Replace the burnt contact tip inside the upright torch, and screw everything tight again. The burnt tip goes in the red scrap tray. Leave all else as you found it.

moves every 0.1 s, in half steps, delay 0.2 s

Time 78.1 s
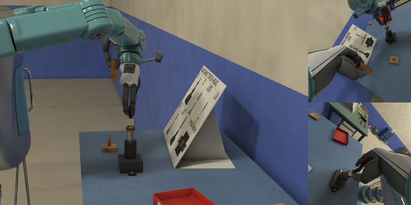C512 R486586625500600500488500401025t515526624i524567626m506567625e463518588 L467564707500600501412500548018t516470624i524437625m507437624e380527745

Rt500504500i500495500m500496500
Ri500494500
Rt500504500i500494500m501496500
Rt500503500i500494499m501495500
Rt500503500i500495499
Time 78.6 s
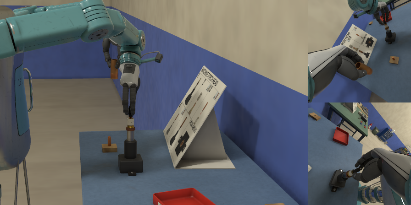C512 R486586625500600500488500401017t515530624i524561626m506563625e463518588 L467564707500600501412500548018t516470624i524437625m507437624e380527745

Rt500503500i500496500m500495500
Rt500503500m500496500
Rt500503500
Rt500503500m500499500
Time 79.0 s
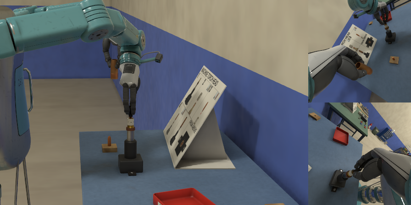C512 R486586625500600500488500401009t515534624i524556626m507558625e463518588 L467564707500600501412500548018t516470624i524437625m507437624e380527745

Rt500504501
Rt500503499i499497499m499497499
Rt501508497i499494498m499494498
Rt501510496i499493498m499493497
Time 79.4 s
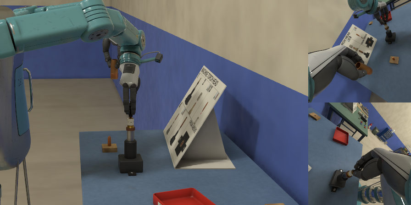C512 R486586625500600500488500401005t516536625i524556626m506557625e463518588 L467564707500600501412500548018t516470624i524437625m507437624e380527745

R500500500500498500500t500506497i499495498m500496498
R498500501500478500500t500508497i499495498m500495498e506500489
R497500499500454500500e515504474
R499500498500426500500e524512455
R497500499500406500500t500510497i498494498m500495498e531526441
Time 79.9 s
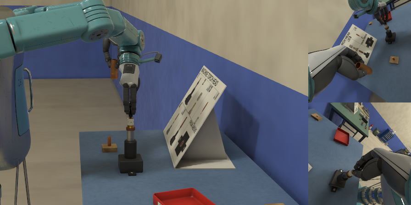C512 R486586625500600500499500400003t516537623i524554625m506555625e464518585 L467564707500600501412500548018t516470624i524437625m507437624e380527745

R498500501502396499500t500512496e534538431
R500500500500394500500t500513496i498493498m499494497e529530429
R500500500500394500500t500512496 Lt502474490
R500500500500394500500
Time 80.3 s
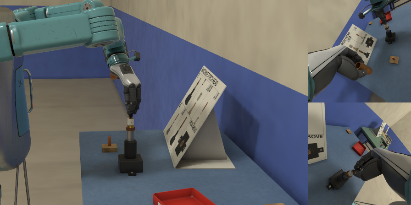C512 R486586625500600500562500422003t516537623i524554625m507555625e471524572 L467564707500600500412500548018t516470624i524437625m507437624e380527745

R500500500501394502500
R500500500501394502500
R502500499500394500500e502490403
R502500499500394500500
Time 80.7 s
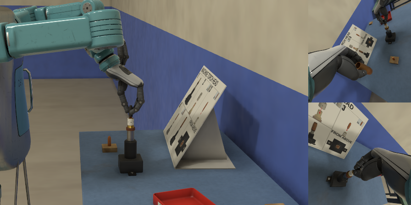C512 R486586625500600500599500489002t516537624i523553625m505555625e473521554 L467564707500600500412500548018t515470624i524437625m507437624e380527745

R502500499500394500500e491498408
R502500499501396502500
R502500499501404502500
R502502499501416502500e492496471
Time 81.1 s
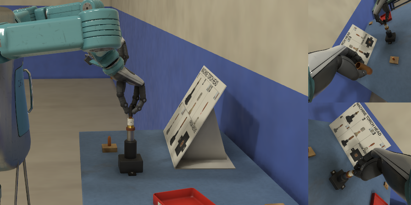C512 R486586624500600500578500563002t516537624i523553625m505555625e472521536 L467564706500600500412500548018t515470624i524437625m507437624e380527745

R503502501500424500500t499512496i499495498
R503500501500426500500
R504500500500426500500
R503500501501424502500e508542514
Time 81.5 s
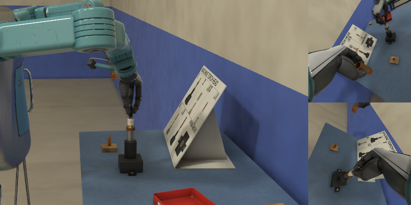C512 R486586624500600499527500596002t516537624i524552625m505555625e471521531 L467564706500600501412500548018t515470624i524437625m507437624e380527745

R503500501501416502500t498511496m501495498
R503500501500408500500
R501500502500400500500
R501502502498396501500e510522600
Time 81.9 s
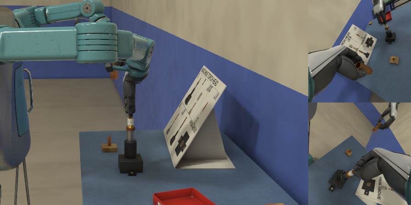C512 R486586624501600500469500595002t516537624i524553625m506555625e473531537 L467564706500600501412500548018t515470624i524437625m507437624e380527745

R501502502498394501500t498509497i499495498m499495498
R501502502498392501500
R499502503498392501500i498496498e486496625
R499500503498394501500
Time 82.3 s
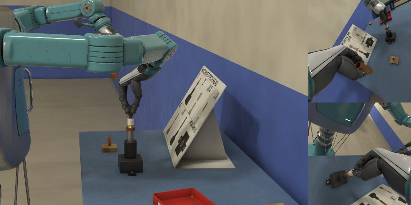C512 R486586624501600501408500538002t516537624i524553625m506555625e474535559 L467564706500600501412500548018t515470624i524437625m507437624e380527745

R497500503498408501500
R497498503497428499500t498510497i499494498
R497498503497456499500t498511496i499493498m500494497
Rt498512496
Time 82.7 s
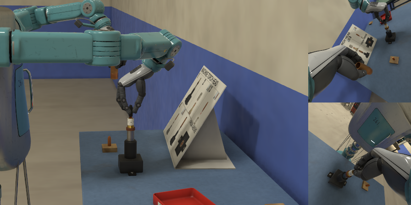C512 R487586624500600501404500473002t516537624i524554625m506555625e469534578 L467564706500600501412500548018t515470624i524437625m507437624e380527745

Rt498511496
Rt497509497i498495498m500495498
Rt498507497i498496498m500496498
Rt499503499i499498499m500498499
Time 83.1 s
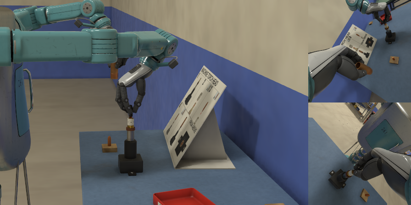C512 R487585624500600501406500466002t516537624i524553625m506555625e468534580 L467564706500600501412500548018t515470624i524437625m507437624e380527745

R497500503498502501500t500499500i501500500m500501500
R497500503498508501500t500499500i500501500m500501500
R496500502498516501500t500498500i500502500m500502500
R496502502498534501500t500498500i500502500m500502500e511498474
R498500501500554500500t500495500i500506500m500506500
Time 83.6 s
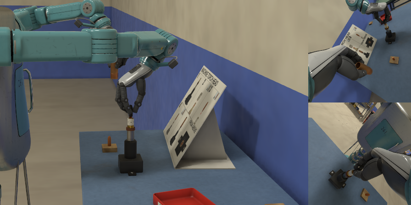C512 R487585625500600500405500470005t516536624i525555626m506557625e468534579 L467564707500600501412500548018t515470624i524437625m507437624e380527745

R500500500500578500500t500489500i501512499m500509500
R499500498501596502500t500492500i499513499
R499500498501604502500t500496501i499507500e519504386
R499498498501606502500
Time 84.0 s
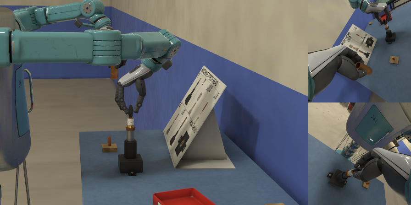C512 R486586625501600500401501515020t516528624i525563625m506564625e473535564 L467564707500600500412500548018t515470624i524437625m507437624e380527745

R499498498501606502500i500498501e500488387
R499500498503606501500
R499500498502602499500i500499500
R499500498500596500500e488446440
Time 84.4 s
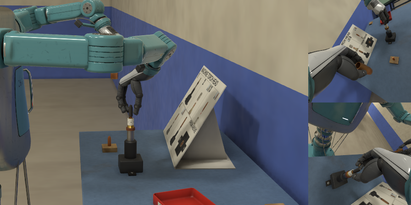C512 R486586625500600499440501580025t516526625i524567626m506567625e474532541 L467564707500600500412500548018t515470624i524437625m507437624e380527745

R500498500501586502500e487426464
R500498500503574501500
R498500501502568499500
R497500499500568500500e494468502 Le500498500
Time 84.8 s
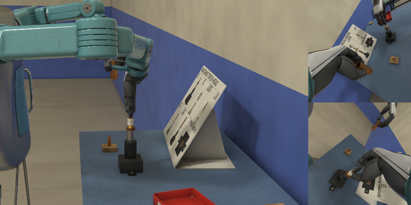C512 R486586624500600499503501600025t516527625i524567625m506567625e471519533 L467564707500600500412500548018t515470624i524437625m507437624e380527745

R498500501501570502500e503518497
R503500501503576501500e509538505
R504500500502574499500
R503498501499568498500
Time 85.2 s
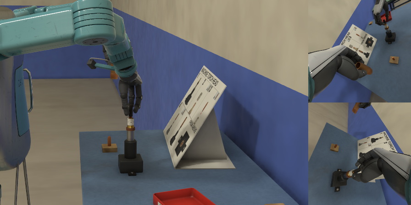C512 R486586624499600500551501586025t516527625i524567625m506567625e471519533 L467564707500600500412500548018t515470624i524437625m507437624e380527745

R501498502499550498500
hold
R500500500500506500500
hold
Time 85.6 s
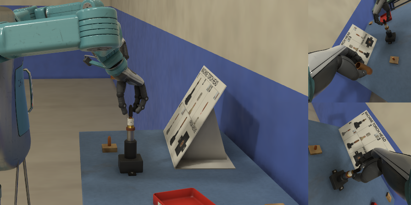C512 R486586625500600500582500558025t516527625i524567625m506567625e472520539 L467564707500600501412500548018t515470624i524437625m507437624e380527745

Rt500502500i500499500m500499500
Rt500506500i500495500m500495500
hold
Rt499506500i500494500m500495500
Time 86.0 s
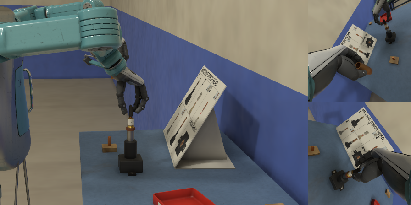C512 R486586625500600500582500557022t516528625i524566626m506565625e472520539 L467564707500600501412500548018t515470624i524437625m507437624e380527745

Rt499506500i500494500m500495500
Rt500506500i500494500m500495500
Rt500503499i500498499m500499499
Rt501506498i499498499m500498499
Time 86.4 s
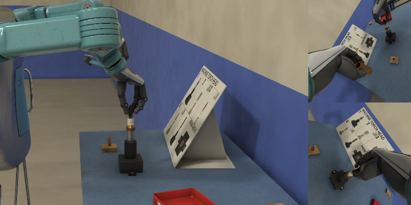C512 R486586624500600500582500557009t515535625i524558626m506559626e472520539 L467564707500600501412500548018t515470624i524437625m507437624e380527745

Rt500503499i500499500m500498500
R502500499500482500500
R502500499500458500500t500503499i500501500m500501500
R500502500500438500500t501508498i499498499m500498499e492488471
R500502500501428502500t501513495i499496498m500496497
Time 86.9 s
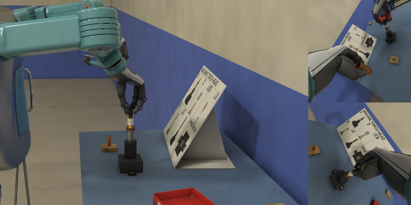C512 R486586624500600500576500565006t515535625i524556625m506557625e472520536 L467564707500600500412500548018t515470624i524437625m507437624e380527745

R502500499501426502500t500514495i499495498m500495497
R503500501500426500500t500514495i499494498m500494497
R503498503502428499500
R503498503502430499500e508558503
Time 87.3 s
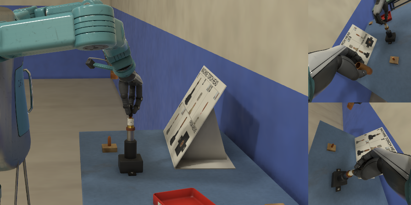C512 R486586624500600499535501594003t516538624i524556625m506557624e471519532 L467564706500600501412500548018t515470624i524437625m507437624e380527745

R502498504502422499500e510588513
R501498502501410502500t499514495m499495498
R501500502501400502500
R502500504500394500500
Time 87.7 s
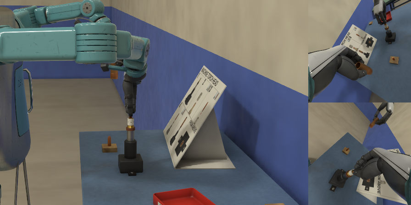C512 R486586624501600499480501598003t517538624i524555625m507556624e473534535 L467564706500600501412500548018t515470624i524437625m507437624e380527745

R500500504500392500500
R498500505501390502500e498500618
R497500503501390502500t498512496e491484623
R497500503500390500500
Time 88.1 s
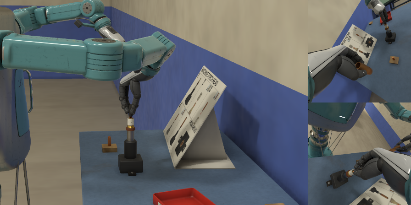C512 R487586624500600500418500557002t517539624i524555625m506556624e474538555 L467564706500600501412500548018t515470624i524437625m507437624e380527745

R495498504499398498500
R495498504497414499500
R496496502498440501500e479484559
R496492502498470501500
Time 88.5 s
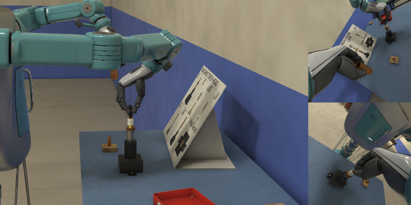C512 R487586624500600501401500485002t516539624i524555625m506556625e469535577 L467564707500600501412500548018t515470624i524437625m507437624e380527745

R496492502
R498496501
hold
hold
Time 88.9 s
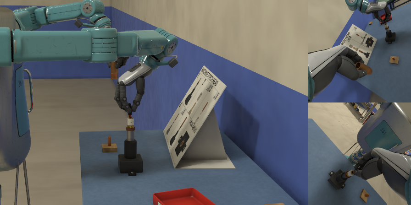C512 R486584625500600500406500466002t516539624i524555625m506557625e468533581 L467564707500600501412500548018t515470624i524437625m507437624e380527745

hold
R500484500
R500470496500504500500e502474490
R508458479500522500500e512464462
R520458455500540500500e524474429
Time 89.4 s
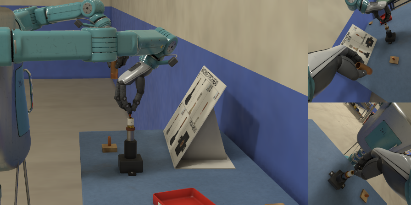C512 R486582625500600500406500466002t516539624i524555625m506557625e468531580 L467564707500600501412500548018t515470624i524437625m507437624e380527745

R540484425500552500500t498511496m500493497e527492400 Lt503473490i498513496m498513494
R556514402500558500500
R561526392503560501500
R559526388504560500500
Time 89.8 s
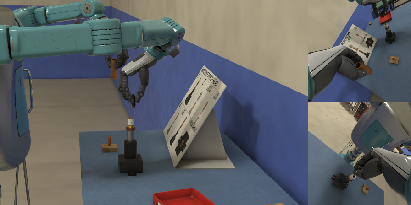C512 R492577613501600500400500496002t515539624i524555625m506557625e473528561 L467564707500600500412500548018t515470624i524437625m506437624e380527745

R556524387510558498500e496514378 Lt503475490i498513495m501512494
R554524388515558494500e484512374
R551522385518558490500e472514373 Lt503476491
R550522381517560489500e462516379
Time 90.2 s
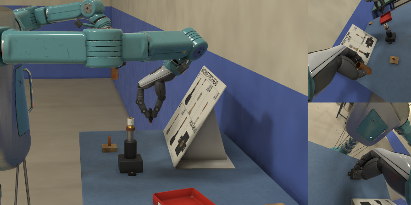C512 R505583589502600505408500539002t515539624i523555625m506557625e473532535 L467564707500600500412500548018t516470624i525437625m505437624e380527745

R550530383516562487500e453520390 Lt503474490m499513494
R550542388515564485500e450524404
R548556397512566482500e443528411
R540572411509570481500e440530421
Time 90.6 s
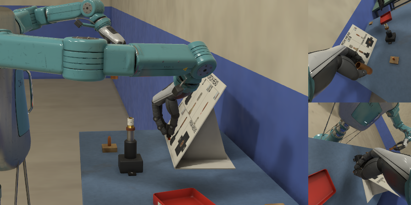C512 R517589565515598513435500576002t515539624i523555625m506557625e464536511 L467564706500600500412500548018t516470624i525437625m506438624e380527745

R530598442507570480500e442538435
R519614472505564481500e453540457
R508610492502550484500
R501592502502534488500
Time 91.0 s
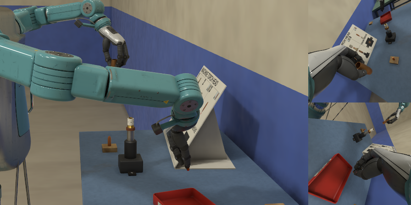C512 R525606548534594507480500598002t515539624i523554624m506558625e452544498 L467564706501600500412500548017t516470624i525437625m505438624e380527745

R495566504499518494500
R495542504
R497520503
hold
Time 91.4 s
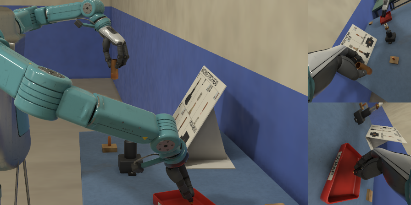C512 R526623548540592499502500600002t515539624i523554624m506558625e450549497 L467564707500600500412500548017t516470624i525437625m505438624e380527745

R499502503
hold
Rt500510496m500492496
hold
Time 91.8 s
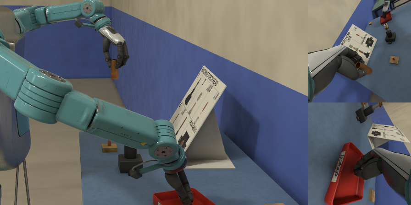C512 R525625548540591499502500600002t515539624i523554624m506558625e450550498 L467564707500600501412500548017t516470624i525437625m505438624e380527745

Rt500505498i500498499m500496498 Lt502474490i497514495
Rt500501500i500501500m499500500
Rt500499500m500501500
Rt500499500i500502500m500502500
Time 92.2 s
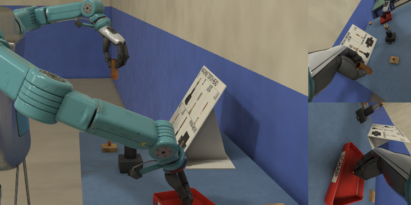C512 R525625548540591499502500600002t515538624i524554624m506558625e450550498 L467564707500600501412500548017t516470624i525437625m505438624e380527745

Rt500498500i500502500m500502500
Rt500498500i500503500m500503500
Rt500491500i500510501m500509500
Rt500486500i500515501m500513500
